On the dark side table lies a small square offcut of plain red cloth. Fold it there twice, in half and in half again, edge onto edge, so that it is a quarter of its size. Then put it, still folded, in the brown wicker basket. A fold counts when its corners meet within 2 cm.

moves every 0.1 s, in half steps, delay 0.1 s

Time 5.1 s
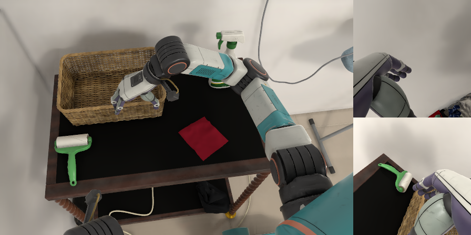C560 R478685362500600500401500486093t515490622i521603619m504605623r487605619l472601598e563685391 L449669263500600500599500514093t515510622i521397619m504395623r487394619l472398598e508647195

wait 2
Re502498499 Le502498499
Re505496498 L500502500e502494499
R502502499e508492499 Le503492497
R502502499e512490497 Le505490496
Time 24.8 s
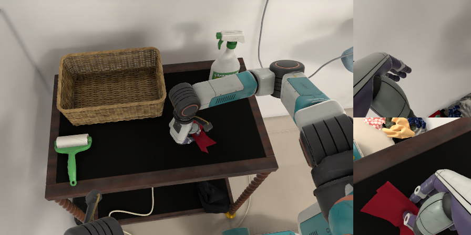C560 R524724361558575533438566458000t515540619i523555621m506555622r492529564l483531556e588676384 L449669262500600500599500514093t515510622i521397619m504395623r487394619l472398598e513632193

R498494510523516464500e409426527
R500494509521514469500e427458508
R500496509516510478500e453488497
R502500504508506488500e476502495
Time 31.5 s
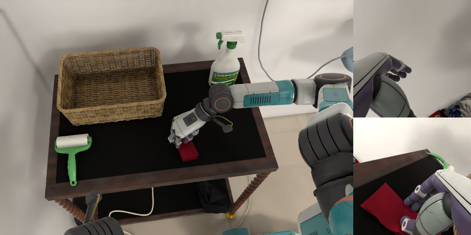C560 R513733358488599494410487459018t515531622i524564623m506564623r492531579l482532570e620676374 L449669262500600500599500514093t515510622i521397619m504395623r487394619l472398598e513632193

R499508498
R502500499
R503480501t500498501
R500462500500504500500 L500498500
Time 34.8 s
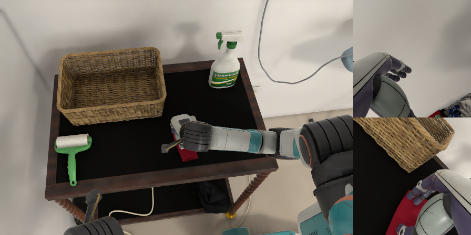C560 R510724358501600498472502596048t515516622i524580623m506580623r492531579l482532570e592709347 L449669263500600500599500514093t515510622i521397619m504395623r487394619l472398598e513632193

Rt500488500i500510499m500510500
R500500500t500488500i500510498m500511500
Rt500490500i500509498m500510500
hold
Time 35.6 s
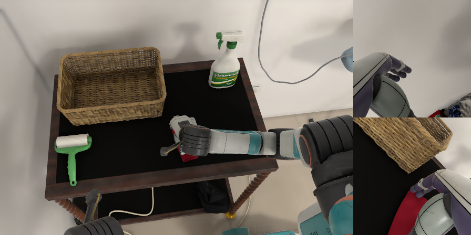C560 R510725358502600501473500596085t515497622i524597621m506598623r492531579l482532570e592709346 L449669263500600500599500514093t515510622i521397619m504395623r487394619l472398598e513632193

R498526501503500481500e479508487
R502528499
R504526500
R505526502
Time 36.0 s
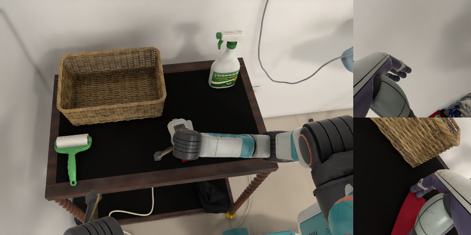C560 R510730358512599502474501596085t515497622i524597621m506598623r492531579l482532570e588710345 L449669263500600500599500514093t515510622i521397619m504395623r487394619l472398598e513632193

R503516501
hold
hold
R500484500
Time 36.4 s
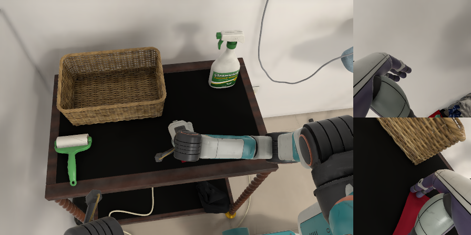C560 R510734358512599502474501596085t515497622i524597621m506598623r492531579l482532570e590711344 L449669263500600500599500514093t515510622i521397619m504395623r487394619l472398598e513632193

R502466499t501500500m500501500
R506458504493498503500
R511460506484496507500
R513466505481494511500
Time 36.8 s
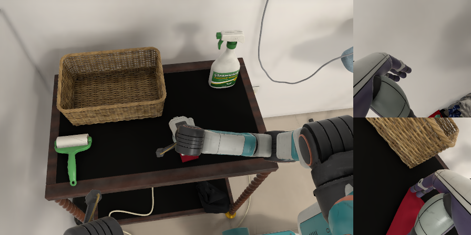C560 R511727359510599498473505596086t515497622i524597621m506598623r492531579l482532570e589710345 L449669263500600500599500514093t515510622i521397619m504395623r487394619l472398598e513632193

R513476505481494511500
R509486505
R503494501496500502500
hold
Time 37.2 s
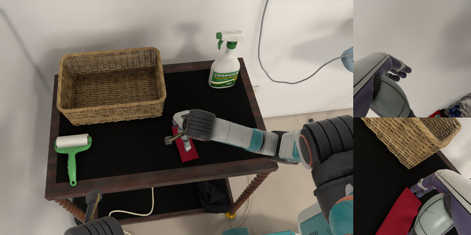C560 R513723359504599487469513594086t515497622i524597621m506598623r492531579l482532570e592710344 L449669263500600500599500514093t515510622i521397619m504395623r487394619l472398598e513632193

hold
R500502496503502501500t500501500i500498501m500499500
R501504493503504501500t500504500i500495501m500495500
R500506491503506501500t500508500i500492502m500492500
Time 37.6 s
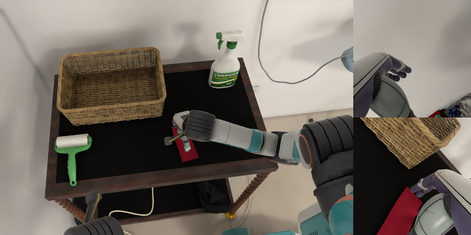C560 R513723358504599488470513595084t515498622i524596621m506598623r492531579l482532570e592711343 L449669263500600500599500514093t515510622i521397619m504395623r487394619l472398598e513632193

R500506491504506500500t500510500i500491501m500490500e500500500
R500504491504506500500t500511500i500490501m500489500
R500504491503506501500t500509500i500489500m500489500
R500504489503506501500t500507500i500489500m500489500
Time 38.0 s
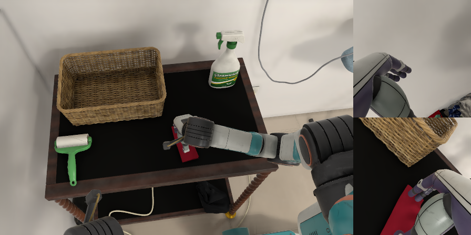C560 R513724357503599490475510596060t515509622i524584623m506585623r492531579l482532570e592711343 L449669263500600500599500514093t515510622i521397619m504395623r487394619l472398598e513632193

R500504489504506500500t499505500i500491500m500490500
R500504491504506500500t499506500i500496500m500495500
R500504491504506500500t500507500i500497500m500496500
R500506491503506501500t500500499i500497499m500497499r500500499
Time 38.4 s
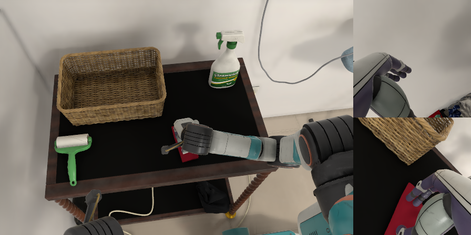C560 R513725355502600493479507597043t515516622i524574623m506575623r492531579l482532570e591712341 L449669263500600500599500514093t515510622i521397619m504395623r487394619l472398598e513632193

R500506491503504503500t501510497i499491499m500491498r500499497l501500498
R500504491505504502500t500498500i500501500m501500500r500500499l500500501e499506483
R500504489504506500500t500501501i500503501m500502501l500500501e494508476
R498504490503506501500t500499501m500504501e494508476
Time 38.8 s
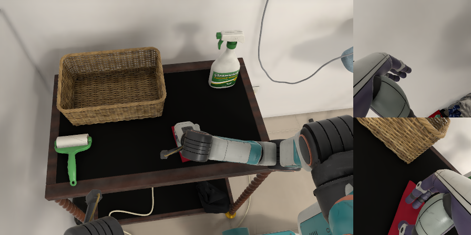C560 R512727353501600496483504598034t515521621i524570623m507570622r492531578l482532570e591713338 L449669263500600500599500514093t515510622i521397619m504395623r487394619l472398598e513632193

R500504491503506501500i500501500e497506479
R500504491504506500500t500501500e497506484
R500506491504506500500e497504484
R500510496
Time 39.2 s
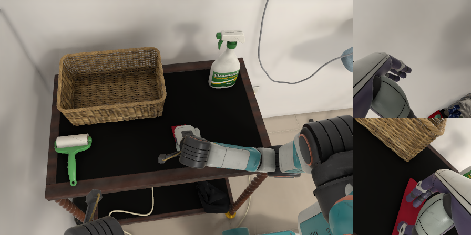C560 R512728351500600499488501599036t515522622i524573623m506573623r492531578l482532570e590714333 L449669263500600500599500514093t515510622i521397619m504395623r487394619l472398598e513632193

R499516498
R502520499
R502518499
R500516500
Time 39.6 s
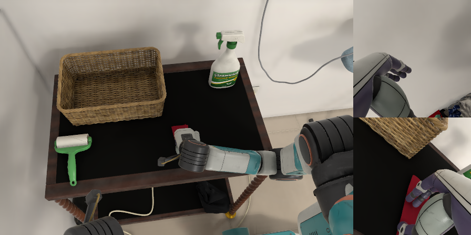C560 R512731350500600500489500599036t515522622i524573623m506573623r492531578l482532570e592715331 L449669263500600500599500514093t515510622i521397619m504395623r487394619l472398598e513632193

R500516500
R500510500
R502504499
hold
hold
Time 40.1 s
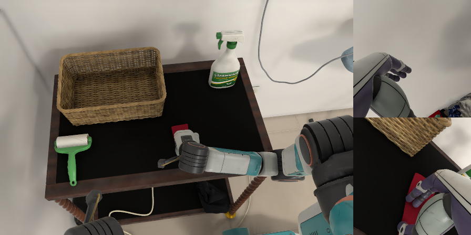C560 R512734350500600500488500599036t515522622i524573623m506572622r492531578l482532570e593715331 L449669262500600500599500514093t515510622i521397619m504395623r487394619l472398598e513632193

Rm500501501
Rt499501500
R502496499
R503478501
R502460510497496499500m500501500
R500458526491484500500
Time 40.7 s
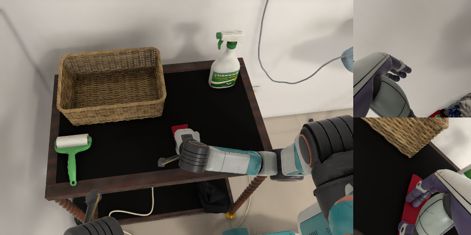C560 R512732350500600500489500599036t515522622i524573623m506573623r492531578l482532570e592715331 L449669263500600500599500514093t515510622i521397619m504395623r487394619l472398598e513632193

R502466539487476499500t500499500m500500499
R505472541488474497500 L503498501
R503478531490478498500m500499500e505488537
Re503492521
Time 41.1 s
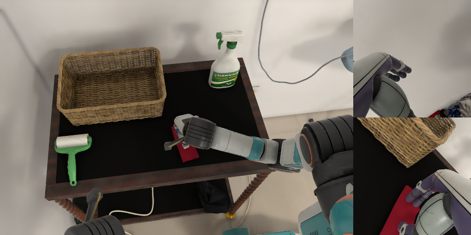C560 R513723358503600491472509595036t514522622i524573623m506574623r492531578l482532570e592713338 L449669263500600500599500514093t515510622i521397619m504395623r487394619l472398598e513632193

R499496503
R500498500500500500500
R500500500
R502506499503500501500
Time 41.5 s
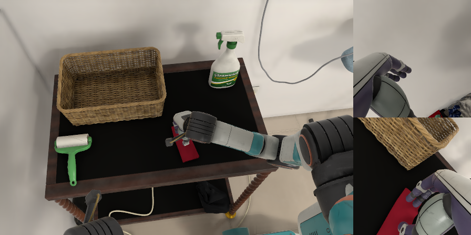C560 R513723359503599490469511594036t514522622i524573623m506573623r492531578l482532570e592712341 L449669262500600500599500514093t515510622i521397619m504395623r487394619l472398598e513632193

R503518497510500502500
R505528496513500505500
R503530497511498504500
R502526499508498503500
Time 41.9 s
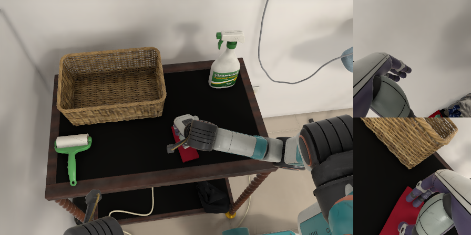C560 R513726359501600496469504595036t514522622i524573623m506573623r492531578l482532570e596712339 L449669263500600500599500514093t515510622i521397619m504395623r487394619l472398598e513632193

R502522499
R502520499
R500520500
R500516500
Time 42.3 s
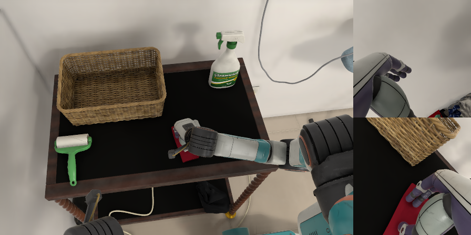C560 R513732359500600499468501595036t514522622i524573623m506573623r492531578l482532570e600711338 L449669263500600500599500514093t515510622i521397619m504395623r487394619l472398598e513632193

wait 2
Rt501501500m500499500
Rt501505500i500496500m500496500
Rt501512498i499495500m500495499r500500498l500500499
Rt503525492i499488498m500488496r500499496l501500497
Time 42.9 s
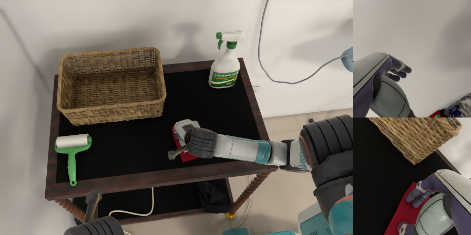C560 R513733359500600499468500595034t515522622i524572623m506572623r492531578l482532570e600711337 L449669263500600500599500514093t515510622i521397619m504395623r487394619l472398598e513632193

Rt503530487i498484496m499484494l502499496
R502502499t502517494i499489498m500490497r500499496l502500496
Rt500499502i500498500m500498501r500499496l502500496
Rt499495504i500500501m500501502r500499496l501499496
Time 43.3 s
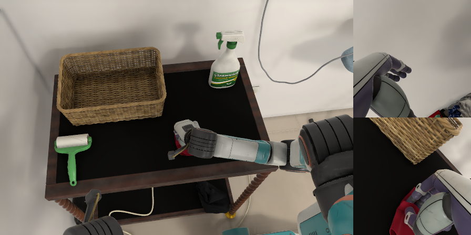C560 R513734359500600499468501595000t517546615i522560621m506559619r492530575l483531567e601711337 L449669263500600500599500514093t515510622i521397619m504395623r487394619l472398598e512632193

R500500500t499494503r500499496l501499496 L502498499
Rt499495503i501500500m500500501r500499496l500499496
R500500500t499496502i501500500r500499496l500500498 L498500501
Rt499496502m500501501r500500497l500501501
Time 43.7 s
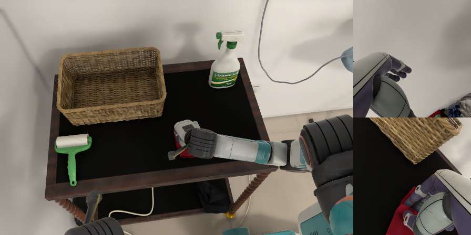C560 R513734358500600499468501595004t516541619i522560622m506560621r492529571l484530561e600711337 L449669262500600500599500514093t515510622i521397619m504395623r487394619l472398598e513632193

Rr500501500l500501503
Rt500497501i500501501r499501502l500501505
Rt500497501r499501503l500501505
Rr500501503l500501505
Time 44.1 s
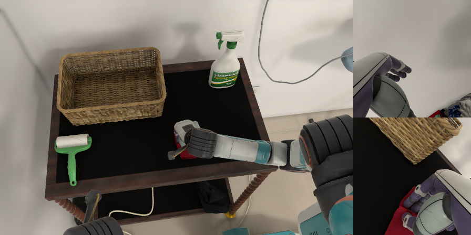C560 R513734359500600499468501595008t515537621i523560622m506560622r492529570l483531562e600711337 L449669263500600500599500514093t515510622i521397619m504395623r487394619l472398598e513632193

Rr500501502
Rt500503499i500498499m500498500
Rt501508497i500496499m500496499r500499496l501499498
Rl501499496
